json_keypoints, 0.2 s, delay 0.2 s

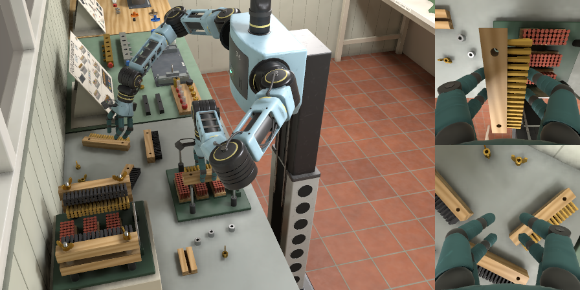R 509 -257 105, 35 16 -92, 41 -91 0, 35, tips 19 -25 131, 19 25 131, -19 26 131, -19 -25 131. L 257 128 170, 0 0 -100, -2 -100 0, 51, tips 19 32 131, 19 -35 131, -19 -35 131, -19 32 131. Base. Camera 505 1259 1115, -20 -78 -59, -97 25 -1
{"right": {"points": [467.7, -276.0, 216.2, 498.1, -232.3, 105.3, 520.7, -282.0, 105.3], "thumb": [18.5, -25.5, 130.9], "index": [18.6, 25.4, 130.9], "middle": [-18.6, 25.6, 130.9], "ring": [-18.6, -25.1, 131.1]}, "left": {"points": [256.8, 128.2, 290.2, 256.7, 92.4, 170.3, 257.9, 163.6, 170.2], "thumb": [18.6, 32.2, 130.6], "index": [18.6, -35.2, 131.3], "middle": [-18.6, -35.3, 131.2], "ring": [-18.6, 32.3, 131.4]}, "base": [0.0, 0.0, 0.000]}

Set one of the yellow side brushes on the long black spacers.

{"right": {"points": [468.2, -276.8, 215.9, 498.5, -233.0, 104.9, 521.0, -282.7, 104.9], "index": [18.6, 25.3, 130.7], "middle": [-18.6, 25.1, 130.9], "ring": [-18.6, -24.7, 130.8]}, "left": {"points": [258.0, 126.7, 280.3, 257.2, 99.6, 160.0, 258.1, 156.0, 160.5], "thumb": [18.6, 8.0, 123.1], "index": [18.6, 2.9, 117.5], "middle": [-18.6, 2.7, 117.5], "ring": [-18.6, -2.2, 118.6]}, "base": [0.1, 0.0, 0.000]}
